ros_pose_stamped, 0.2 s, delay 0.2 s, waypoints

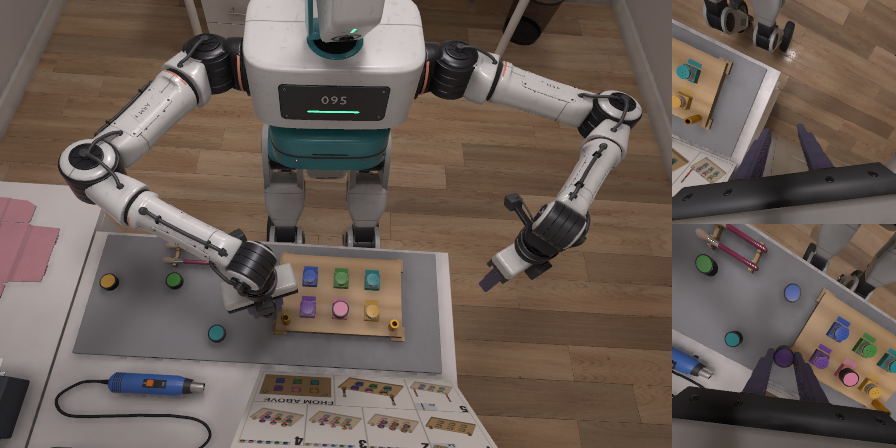R 471 -133 93, 0 -1 -100, -31 95 -1, 36. L 418 350 130, 0 0 -100, -50 87 0, 49. Base. Camera 706 -35 989, -43 5 -90, 2 100 5
right_pose: {position: {x: 0.4706, y: -0.1331, z: 0.0925}, orientation: {x: 0.158, y: -0.987, z: 0.003, w: 0.002}}
right_gripper: {position: 0.0364}
left_pose: {position: {x: 0.4179, y: 0.3502, z: 0.1305}, orientation: {x: -0.257, y: 0.966, z: -0.001, w: 0.001}}
left_gripper: {position: 0.0488}
base: {forward: 0.0000, left: 0.0000, turn_left: 0.000}

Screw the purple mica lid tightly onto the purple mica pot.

right_pose: {position: {x: 0.4586, y: -0.0550, z: 0.0899}, orientation: {x: 0.445, y: -0.896, z: 0.003, w: 0.000}}
right_gripper: {position: 0.0280}
left_pose: {position: {x: 0.4178, y: 0.3503, z: 0.1300}, orientation: {x: -0.253, y: 0.967, z: 0.000, w: 0.002}}
base: {forward: 0.0002, left: 0.0000, turn_left: 0.000}
